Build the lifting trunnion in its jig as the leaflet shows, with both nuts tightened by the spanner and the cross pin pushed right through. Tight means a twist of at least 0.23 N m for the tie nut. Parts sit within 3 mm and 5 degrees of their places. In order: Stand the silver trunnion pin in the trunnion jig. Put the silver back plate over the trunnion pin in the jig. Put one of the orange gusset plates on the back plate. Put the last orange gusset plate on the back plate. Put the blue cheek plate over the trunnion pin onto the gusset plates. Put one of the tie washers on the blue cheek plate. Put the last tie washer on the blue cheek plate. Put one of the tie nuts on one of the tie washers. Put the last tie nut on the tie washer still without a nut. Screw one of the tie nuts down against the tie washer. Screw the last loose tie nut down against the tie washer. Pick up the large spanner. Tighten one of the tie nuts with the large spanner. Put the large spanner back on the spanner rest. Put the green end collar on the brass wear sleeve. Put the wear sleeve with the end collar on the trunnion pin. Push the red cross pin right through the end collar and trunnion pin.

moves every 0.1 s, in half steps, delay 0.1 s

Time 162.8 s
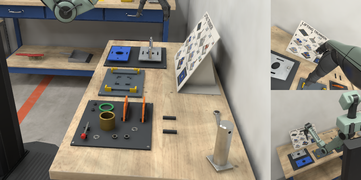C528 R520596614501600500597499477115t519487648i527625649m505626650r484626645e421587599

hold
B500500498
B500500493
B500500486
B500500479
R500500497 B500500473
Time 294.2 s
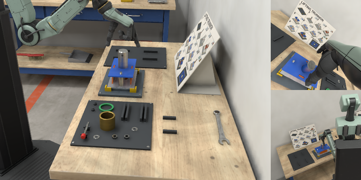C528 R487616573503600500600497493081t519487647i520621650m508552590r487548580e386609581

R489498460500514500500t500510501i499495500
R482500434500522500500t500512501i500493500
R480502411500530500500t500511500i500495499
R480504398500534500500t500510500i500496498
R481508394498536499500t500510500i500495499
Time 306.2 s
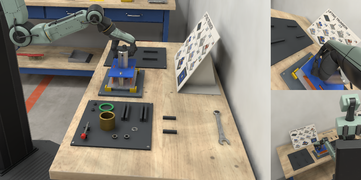C528 R489642592507600500596493528006t522537629i524571631m508553577r486550569e375611584

R500500500
hold
hold
hold
hold
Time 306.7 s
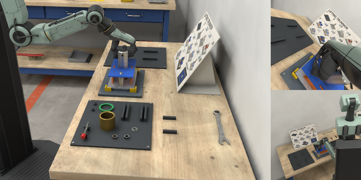C528 R489643592507600500596493528006t522537629i524571631m508553577r486550569e375611584

hold
hold
R499498502498500499500
R499496502
R499496502494500498500
R497498503493500496500
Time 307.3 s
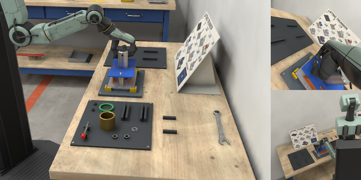C528 R489642592508600499596493528006t522537629i524571631m508553577r486550569e375611584

R497504503495500496500
R499508502
R500510500
R500510500
R500512500
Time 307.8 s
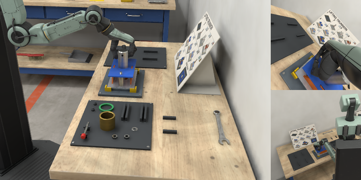C528 R489644593510599496595491528006t522537628i524571631m508553577r486550569e373611584

R500512500
R500498500
hold
hold
hold
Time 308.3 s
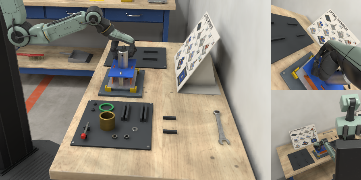C528 R489644593510599496596492528005t522537628i524570630m508553577r486550569e373611584

hold
hold
Rt501502499i500498500m500500501r500500501
R501498498m500500503r500500502
R501498498500502500500r500500503
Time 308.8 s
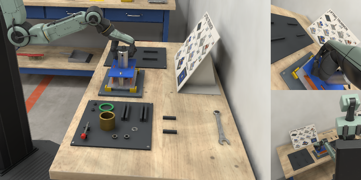C528 R489644593510599496596492528005t522537628i524570631m508553578r486550570e373611584

R501502498m500500503r500499502
R501506498
R501510498
R501510498
R500500500
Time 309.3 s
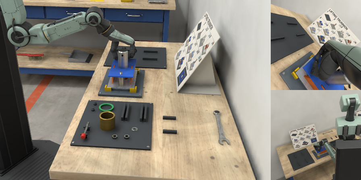C528 R489645593510599496596491528005t523537628i524570631m508553581r486550572e373611584

hold
hold
hold
hold
hold
R501502498
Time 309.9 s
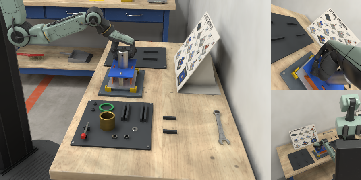C528 R489645593510599496596491528005t523537628i524570631m508553581r486549572e373611584

R501504498r500500501
Rt500501500i500499500r500500501
R501504498t500499500i500501500r500500499
Rr500500499
Rt500499500i500502500
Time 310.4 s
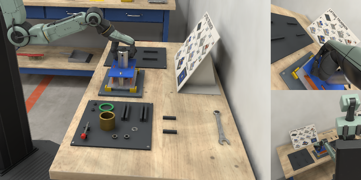C528 R489645592510599496596491528006t523537628i524570630m508553581r486549572e373611584

Rt500498500
Rt499496501i499504501
Rt499493502i498509501m500500502r500500502
R500504500t499494501i499510500m500499505r500499505
Rt499495501i499508500m500499506r500499506
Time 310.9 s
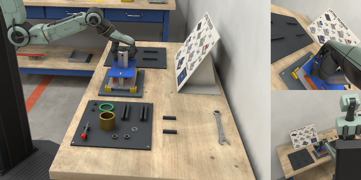C528 R489645592510599496596491528013t523533628i523577631m508553583r486549573e373611584

Ri500501500m500500505
Ri500498500r500500503
Ri500499500m500500502
Rt500502501i500498500
Rt500500501i500498499m499500500
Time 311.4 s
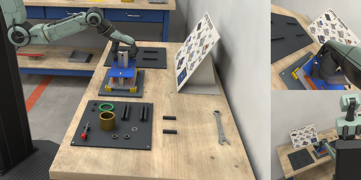C528 R489645592510599496596492528016t522532628i523580631m508552590r487548579e373611584

R500500500t500501500i500497499m500500498r500500498
R500484500i500499499r500500499
R501460498t500499501i500502500m501500500
R502428494t500498501i499504501m500500502r500500501
R502408488500502500500
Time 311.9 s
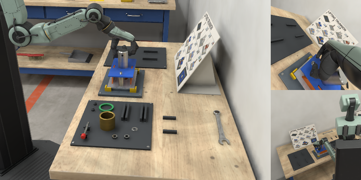C528 R489636592510599496596491528015t522532629i523580630m508552589r487548579e376611584

R500404472500506500500r500500501
R502410453502508501500
R504430431502512501500
R505452411500516503500
R507476400502518504500
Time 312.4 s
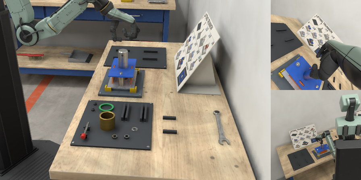C528 R490615577510599495598491518017t522531629i523582631m508552590r487548580e386609581

R508496395502520501500
R509512394502520501500
R509520394502518501500
R512526394499518502500
R515530393499520502500
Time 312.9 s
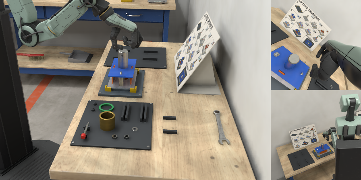C528 R493618547507600496600493500017t522531629i523582631m508552590r487548580e391607573

R515530393500520500500
R510532392500518500500
R509538397500518500500
R510546400500520500500
R512552404500518500500
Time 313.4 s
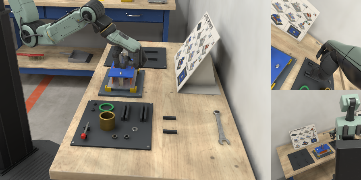C528 R496628518506600497598494482017t522531629i523582631m508552590r487548580e396604564

R511554408498518499500
R509554410498518499500
R506554410498516499500
R508558414498516499500
R512562419501516498500
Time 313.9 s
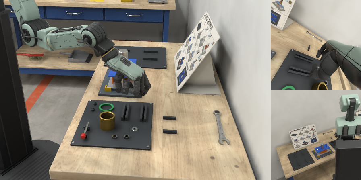C528 R499643493505600498594495467017t522531629i523582631m508552590r487548580e401599554

R511564424501516498500
R508562429498514499500
R505548447497510497500
R502530468497508497500
R501514486
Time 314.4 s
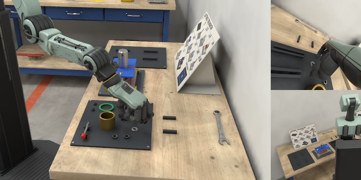C528 R501658476505600498590494456017t522531629i523582631m508552590r487548580e406593544

R501504496
hold
hold
hold
hold
R499504504
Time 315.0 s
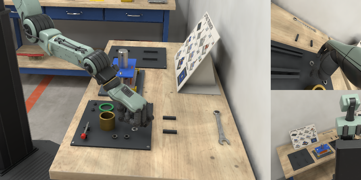C528 R501658476506600497590494456017t522531629i523582631m508552590r487548580e407592544

R499506507500500503500
R501508506
R502510504
R500512503
R499512502
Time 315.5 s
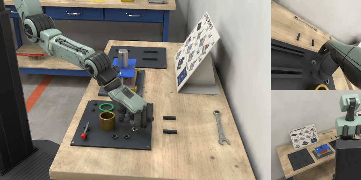C528 R501661477504600498590495456017t522531629i523582631m508552590r487548580e407592545

R500510500
R500510500
R502510501
R502512501
R500512500
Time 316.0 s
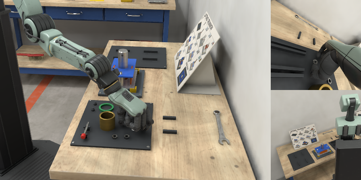C528 R501664477504600497590495456017t522531629i523582631m508552590r487548580e407592544

R499512502
R500500500
hold
R500500500
hold
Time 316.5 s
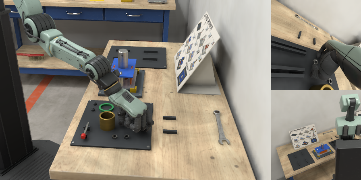C528 R501664477504600497590495456017t522531629i523582631m508552590r487548580e407592544

hold
hold
Rt500502500i500497500
Rt500505500i501495500
Ri501495500
R500502500i501495500
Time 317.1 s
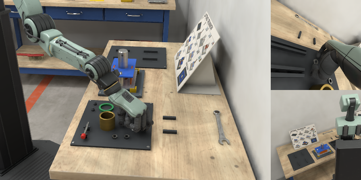C528 R501664477504600497590495456012t522534629i523578631m508552590r487548580e407592544

Ri500495500
Rt500501500i500495500
R500504500t500502500i500495500
Rt500503500i501495500
Rt500499500i500499500
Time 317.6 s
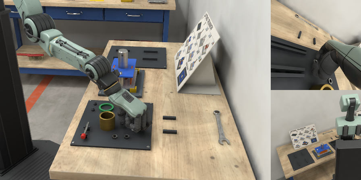C528 R501664477505600497590495456006t522537629i524571631m508552590r487548580e408592544

R499504502t500501499i500498499m500500499r500500499
Rt500503498i500497498m500499496r500500496
R499502502
Ri501496499m500500496r500500496
Ri501496498m500500496r500500497
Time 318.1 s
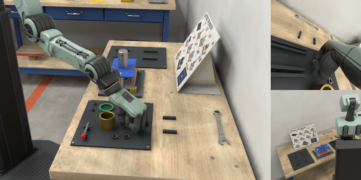C528 R501664478505600497590495456005t522537628i524571631m508552586r487549575e407592544

Rm500500496r500500497
R500504500m500500496r500501497
hold
Rm500501497r500501498
hold
Rm500501498r500501498
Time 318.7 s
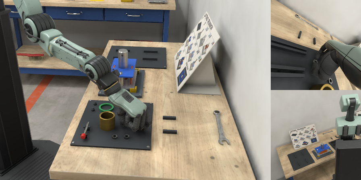C528 R501664477504600497590495456006t522537628i524571630m508553578r486550570e407592544

hold
R500500500
R502492501
R502482501
R500472503
R498466512
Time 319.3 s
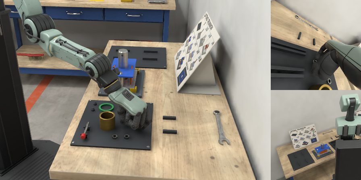C528 R501661478504600497590495456006t522537628i524571630m508553578r486551569e407593545

R494460536
R489456564500498500500
R485460585
R481466596
R479470599502498501500
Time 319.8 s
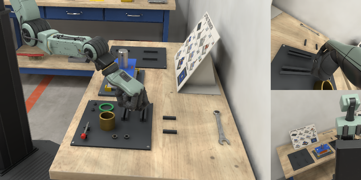C528 R497650496505600497590494457006t522537628i524571630m508553578r486551569e398602558

R479470599
R482472601502498501500
R482474607502496501500
R482476607
R481476606
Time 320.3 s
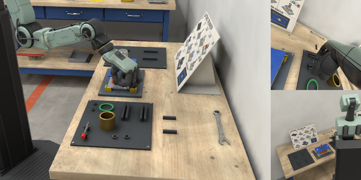C528 R492642524505600497591494459006t522537628i524571630m508553578r486551569e386608572

R480476607502498501500
R479478604
R482488591502498501500
R487502572
R494516542
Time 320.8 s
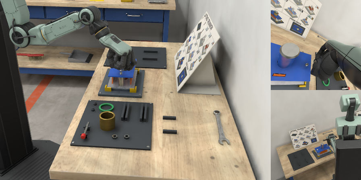C528 R486638550505600496591494459006t522537628i524571630m508553578r486551569e377611581

R500522516
R502516504
hold
hold
Rt501503499
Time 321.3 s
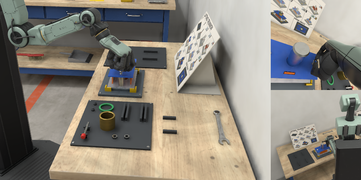C528 R486641552505600497591495460006t522537628i524571630m508553578r486551569e375611581

R497500500501498498500
R495504503499498494500
R493506505501500493500i500497499
R496506505499500494500t500502499m500500501r500500501
R499508502500500497500i500498499m500500502r500500502
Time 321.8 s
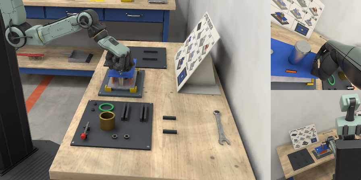C528 R485642553509600497591491460006t523537629i524571631m508553578r486551569e372611582

R499512502m500500503r500499503
R500512500
R500500500m500500502
hold
Ri500497499
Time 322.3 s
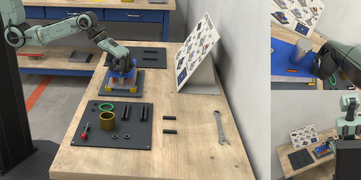C528 R486643553509600498591491460006t522537628i524571630m508553582r486550572e371611582

hold
hold
hold
hold
hold
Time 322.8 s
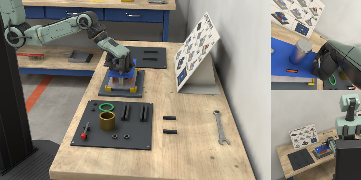C528 R486643553509600498591491460006t522537628i524571630m508553582r486550572e371611582

R500500500
Rm500500499
R499502502
hold
Rr500500499
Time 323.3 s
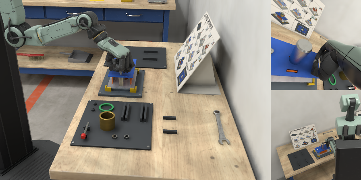C528 R486643553509600498591491460006t522537628i524571630m508553581r486550572e371611582

R497502500t501503499m500500499
Ri501497499r500501498
Rm500500498
R497502497
Ri500496499r500500499
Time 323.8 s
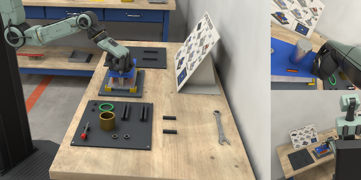C528 R485643553509600498591491460005t523538628i525571631m508553579r486551570e371611582

R500502497
Rm500501499
R501500498
hold
R502500501
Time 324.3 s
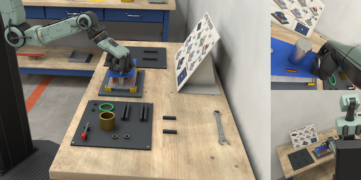C528 R486643553509600498591491460006t523537629i524570631m508554578r486550569e372611582

hold
R500502503
hold
R499502502
hold
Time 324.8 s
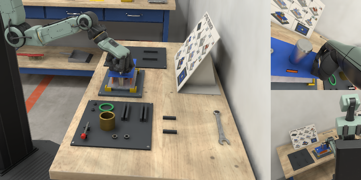C528 R486643553509600498591491460006t523537629i524570631m508554578r486550569e371611582

R496502502
hold
R497500500
Rt500502499i501496498
R500502500
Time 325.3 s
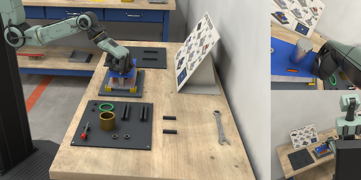C528 R485644553509600498591491460006t523538628i524571631m508554578r486550569e371611582

hold
hold
hold
R500498500
R500496497501500498500
R500496497504500498500
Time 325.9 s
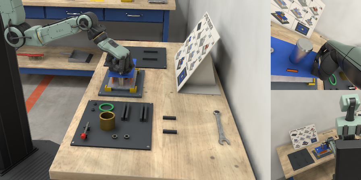C528 R486644553509600498591491460006t523537629i524571631m508554578r486550569e371611582

R500498497508500499500
R501500498508500499500
R501506498504500498500
R500508500
R500508500
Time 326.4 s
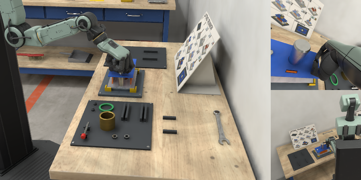C528 R486644553510599503591492460006t523537629i525570631m508554578r486550569e371611582

R500508500
R499510502
R500500500
hold
hold
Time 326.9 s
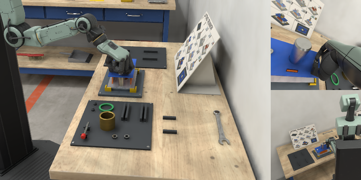C528 R486645553510599503591492460006t522537629i524570631m508554578r486550569e371611582

hold
hold
hold
R500502500
R500504500i500498499
Rt500501500i500499500
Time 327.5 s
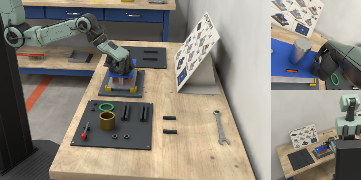C528 R486645553510599503591492460006t523537628i524570631m508554578r486550569e371611582

Rt500499500i500501500
hold
Rt500498501i500501500
Rt500498501i500501500
Rt500495501i500503500
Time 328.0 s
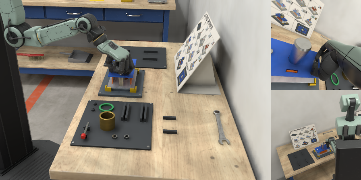C528 R486645553510599503591492460007t523537628i524572631m508554578r486550569e371611582

Rt500493501i499507500m500499503r500499503
Rt500493501m500499506r500499506
Rm500499509r500499507
Rr500499506
Rm500500505r500499504
